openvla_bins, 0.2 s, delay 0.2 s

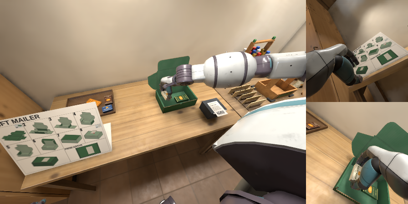R 85 -55 766, -1 66 75, -37 -70 61, 64, tips 21 14 153, 29 98 155, 6 99 155. L -419 417 433, -33 -28 90, 19 91 35, 44, tips 21 -26 153, 30 -90 155, 6 -90 155. Base. Head -35 49. Camera 1449, 0 -65 -76

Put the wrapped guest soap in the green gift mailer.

129 144 151 128 130 129 106 128 128 128 128 128 128 128 128 128 128 128 128 128 128 128 94 128 128 128 128 128 128 128 128 128 128 128 128 128 128
